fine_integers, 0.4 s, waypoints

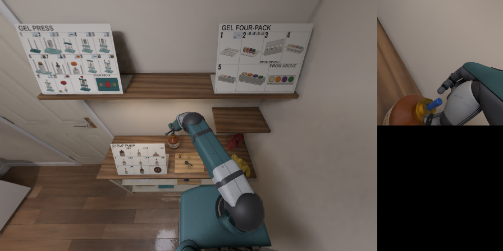R 669 300 1013, -2 3 -100, 93 37 -1, 29, tips 15 17 124, 15 77 125, 6 44 74. Base. Camera 17 171 1912, 63 -1 -78, -2 -100 0
66949,30044,101258,-17385,-25733,-200,2869,1494,1680,12405,1492,7698,12505,602,4400,7375,0,0,0

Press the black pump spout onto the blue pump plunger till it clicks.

65731,28637,105339,-17662,-25417,-269,2876,1506,1656,12406,1488,7693,12502,570,4411,7340,0,1,0
